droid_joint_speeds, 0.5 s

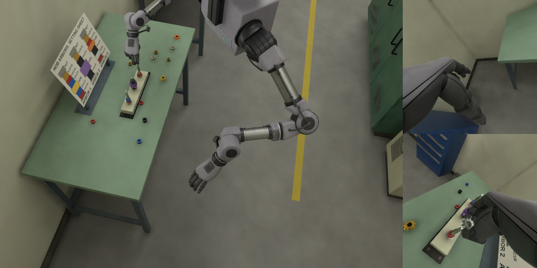R joints -23 51 107 77 -53 -54, 332 -400 190, 0 0 -100, 58 82 0, 23, tips 15 26 124, 22 65 125, 5 65 125, -12 43 56, -28 40 51. L joints -24 56 122 30 -54 33, 408 432 305, 0 0 -100, -100 0 0, 96, tips 15 12 123, 26 -105 124, 5 -106 125, -16 -106 122, -40 -102 103. Torso joints 738. Base. Camera 750 895 1677, -28 -41 -87, -85 52 3

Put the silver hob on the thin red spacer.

[0.08, -0.17, -0.15, -0.06, -0.08, -0.14, 0.91, 0.000, 0.000, 0.000, 0.000, 0.000, 0.000, 0.000, 0.000, 0.000, 0.000, 0.000, 0.000, 0.000, 0.000, 0.000, 0.00, 0.01, 0.00, 0.00, 0.00, 0.01, 0.00, 0.000, 0.000, 0.000, 0.000, 0.000, 0.000, 0.000, 0.000, 0.000, 0.000, 0.000, 0.000, 0.000, 0.000, 0.000, 0.000, 0.000, 0.000, 0.000]
